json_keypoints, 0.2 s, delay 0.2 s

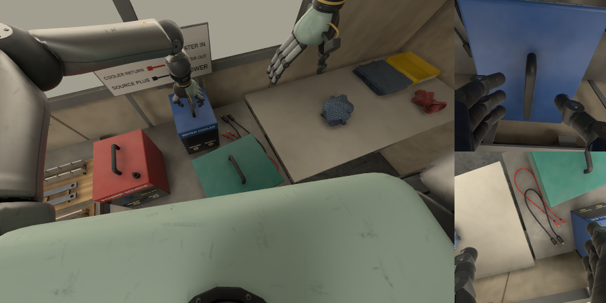R 489 -274 549, 0 0 -100, 0 100 0, 126, tips 0 -75 145, 23 74 147, 0 74 147, -23 74 147. L 648 82 318, 26 4 -97, -18 98 0, 59, tips 0 39 145, 23 -38 147, 0 -37 147, -23 -38 147. Base. Camera 118 -10 844, 44 -7 -90, -15 -99 0
{"right": {"points": [489.3, -273.9, 668.9, 489.0, -346.8, 548.8, 489.1, -200.7, 549.0], "thumb": [0.0, -75.3, 145.1], "index": [23.0, 73.6, 146.7], "middle": [0.0, 73.6, 146.7], "ring": [-23.0, 73.6, 146.7]}, "left": {"points": [617.2, 76.7, 433.8, 641.0, 120.8, 317.8, 655.3, 43.2, 318.1], "thumb": [0.0, 39.1, 144.9], "index": [23.0, -38.1, 146.6], "middle": [0.0, -37.5, 146.8], "ring": [-23.0, -37.7, 146.8]}, "base": [0.0, 0.0, 0.000]}

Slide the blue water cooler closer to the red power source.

{"right": {"points": [489.6, -274.1, 668.8, 489.3, -346.9, 548.7, 489.3, -200.8, 548.9]}, "left": {"points": [615.6, 78.2, 406.3, 639.5, 122.4, 290.4, 653.8, 44.5, 290.7], "thumb": [0.0, 38.8, 144.5], "index": [23.0, -37.7, 146.6], "middle": [0.0, -37.8, 146.8], "ring": [-23.0, -37.8, 146.9]}, "base": [-0.1, -0.2, 0.000]}
